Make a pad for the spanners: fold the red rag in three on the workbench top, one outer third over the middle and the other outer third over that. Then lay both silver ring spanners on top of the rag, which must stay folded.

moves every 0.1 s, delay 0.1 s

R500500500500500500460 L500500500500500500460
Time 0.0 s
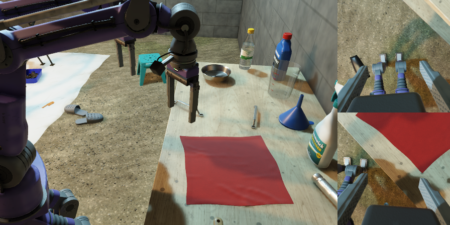C535 R505607400500600500560500420080e403558397 L458613482501600501560500420080e355560470

R506503504501502498460 L505503497500504498460
R516508510502504496460 L513507491501510496460
R528514517503505494470 L521512485501514494467
R537520522503506493500 L529516480500515494500
R541522524503506493500 L532518478500515494500
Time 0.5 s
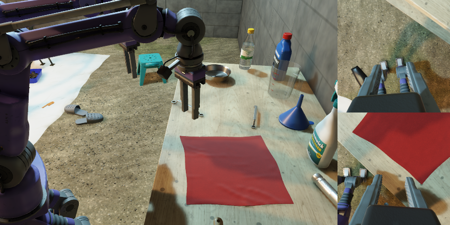C535 R514611406507600503555499416034e406559398 L464617477507600501546497411034e357560469

R542522525503506494500 L533518477501514494500
R542522525503506494500 L532518477501514493500
R542523525503505493500 L532519477500515493500
R541523524504505493500 L532519477500515494500
R541523524504506493500 L532519477501515494500
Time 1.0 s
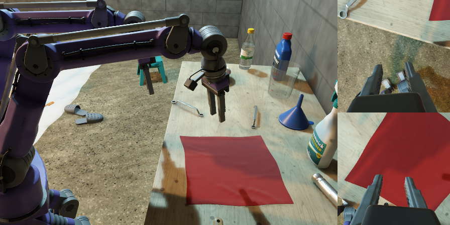C535 R537624419519598507545497411034e421566401 L482628464519598498519495402034e366564467

R541523524503506493500 L532520477501514493500
R541523524503506493500 L531520477500514493500
R541524524503506493500 L531520478500515494500
R541524523503506493500 L531521478500515494500
R541525522503505493500 L531522478500515493500
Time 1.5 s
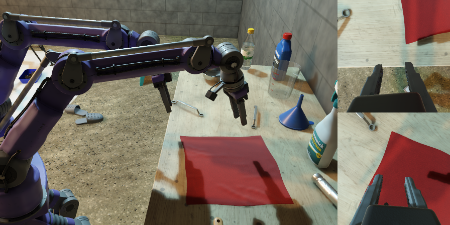C535 R560637433532594509534498406034e437577405 L500639452529596493490495401034e378571464

R540526522503505493500 L529523478501515493500
R533524518504506493500 L524521482501514493500
R525520512504506493500 L518518488500514494500
R514512507502504494500 L510511494500511495500
R505505503 L503504498
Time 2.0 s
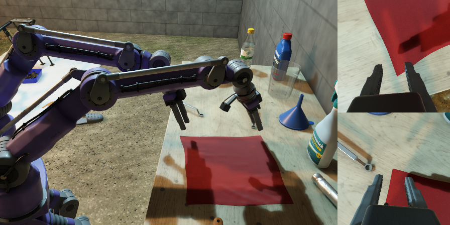C535 R578650442544589511524500403034e449592410 L513650442537592485464499407034e387579462

hold
hold
R500501499 L501502500
R502508501 L502509500
R504516501 L502516500
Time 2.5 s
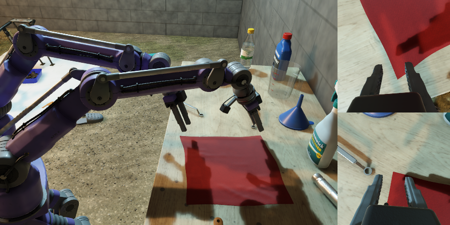C535 R579651442546588511523500403034e449592410 L514651442538591484462500408034e388579462

R504519501 L502519500
R504518501 L502518500
R502516501 L501516500
R501514500500500500492 L500514500500500500492
R500508498 L499508498
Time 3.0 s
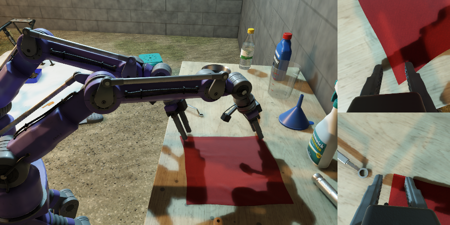C535 R581660443546588511523500403034e451596411 L515661442538591484462500408034e390581462

R501503496500500500483 L498505496500500501483
R503503494 L499505494
R503503495500500501489 L499504493501500500475
R503503494 L499504493
R502503495501500501495 L500505496501500500480
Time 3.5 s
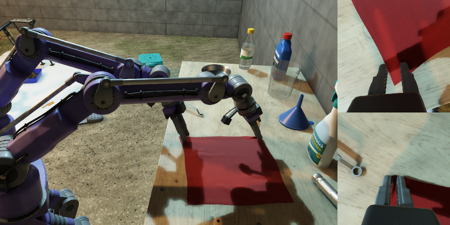C535 R581661441546588511523500403008e452596410 L513661439538591484462500408012e390581461

R503503496 L500505498
R503503497 L500505497
hold
hold
hold
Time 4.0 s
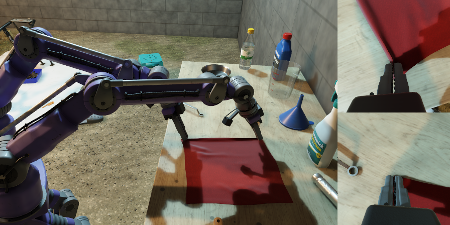C535 R581661439545588512523501403002e452596409 L513661438539591485462500407002e389580461

R502492496 L501494495499501502500
R502482492 L502483490498500502500
R501478485 L501478484497499503500
R499480478501500500500 L500480478496499503500
R500486473502500501500 L501485473495499503500
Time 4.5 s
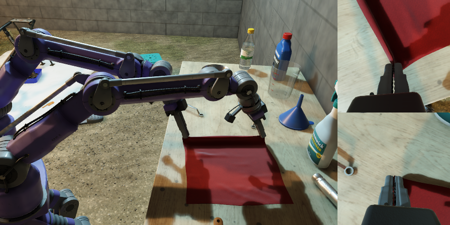C535 R581654434545589511523501403002e452595407 L513654433535592482463496407002e389581459

R501492469 L501491468494499503500
R501499467501499501500 L501498466494499504500
R500505467501499502500 L501505466494499504500
R501511467501500502500 L501510467494499503500
R501515469502500501500 L501514469495499503500
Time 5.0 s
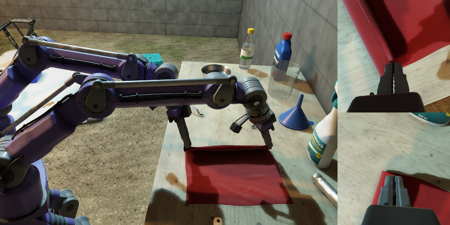C535 R582652417543589514524504403002e451592400 L514652416530592473466484408002e394585454

R500515472 L501515471495499504500
R500513474501500501500 L501513474494499504500
R500509479501499502500 L501508479494499504500
R500504484501499502500 L501505484495499503500
R500502491 L500502491497500502500
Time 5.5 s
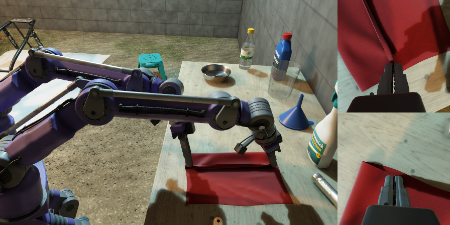C535 R582659403541590517525507403002e452593394 L515658402524590464469472409002e399593449

hold
hold
hold
hold
R500500500500500500522 L500499500500500500522
R500500499 L500498499
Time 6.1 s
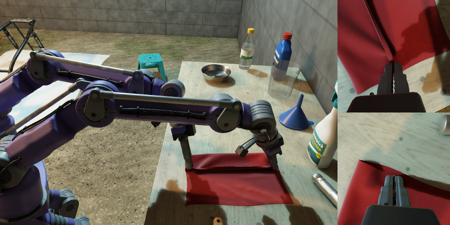C535 R582659402540590517525507403002e453594393 L514659400523590463469471410002e400594449

R501500495 L500498494
R501500489 L500499488
R500499483 L501499483
R500497481500500500510 L500497481500501499510
R500493484500499499500 L500494485500506496500
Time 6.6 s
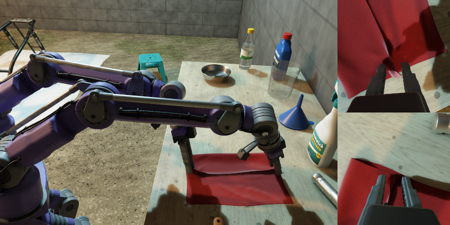C535 R582659397540590517525507403024e453594391 L515658396523590463469471410024e400596446

R500491488499497499500 L500492489501511493500
R500489485499496499500 L499490487501513491500
R500488481499496499500 L497489482501514491500
R499488478499496498500 L496489480501514491500
R499490477499496498500 L495491480501514491500
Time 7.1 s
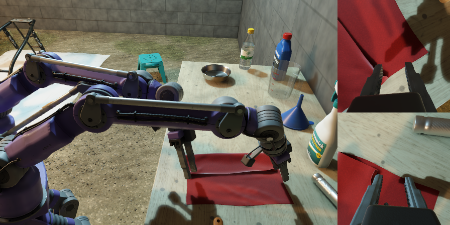C535 R582654388541590518530506405034e453594387 L514653387527587459449477417034e399594444

R499492477499496499500 L495493480501514491500
R500493476498496499500 L495494479501514491500
R501495475498496498500 L495496478501514491500
R501498476499496498500 L495498478501514491500
R501501483499495499500 L497501483501513491500
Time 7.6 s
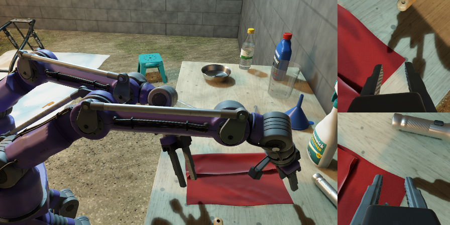C535 R582649375542589519538502407034e453595382 L511649375530584454426490434034e396591442

R502504489499496499500 L499503489501512492500
R502504495499498499500 L500502494500508495500
R501501498
hold
hold
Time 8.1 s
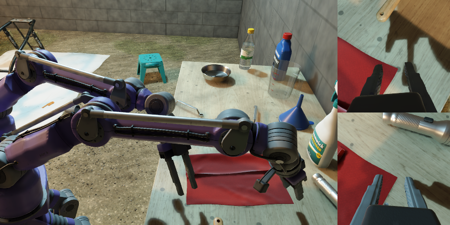C535 R583650369542588520543500410034e454597379 L510650370531581449415500448034e395591441

R503509501 L501509498
R505517502 L503517496
R505520502 L503519496
R504519501 L502518497
R502516501 L501515498
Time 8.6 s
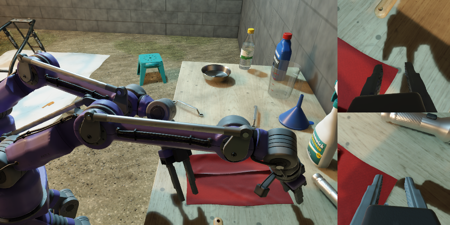C535 R584656370542588520543500410034e456599379 L511656369531581449415500448034e397593440

R501512501500500500492 L501512499501500500492
R500507502 L502507501
R498503504500500500483 L503503503500500500483
R498503505 L505504503
R499502505500500500491 L505504502500500501491
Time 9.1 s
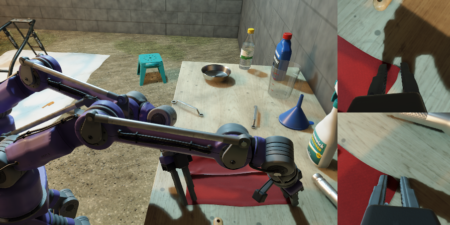C535 R584661371543588520543500410017e456599380 L512660369531581450415500448017e398595439

R500502505 L506504503
R500503504500500500495 L505503502500501501495
R499503504 L505504503
R500502503 L505504502
R501503502
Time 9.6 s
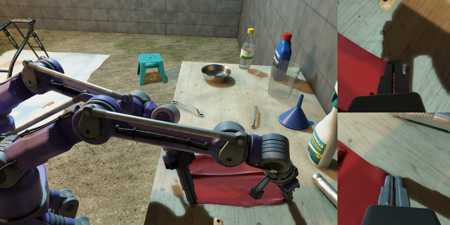C535 R583661373543588520543500410002e455597381 L514660370531580449414500448002e400598440

hold
L502504501501499500500
hold
hold
R501491504500500501500 L502492505501498502500
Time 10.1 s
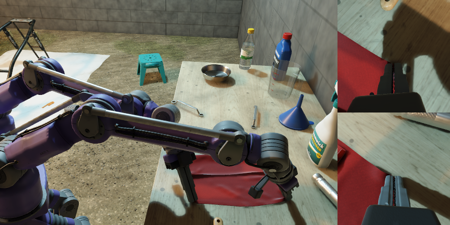C535 R583661374543588520543500410002e454597381 L515660370531580449415500448002e400598440

R502481509500501501500 L501481510501496503500
R501477516501503501500 L500477517501492505500
R498478524502503501500 L500478526502488508500
R498483531502504501500 L500483532502486509500
R499489534502504502500 L501490536502486509500
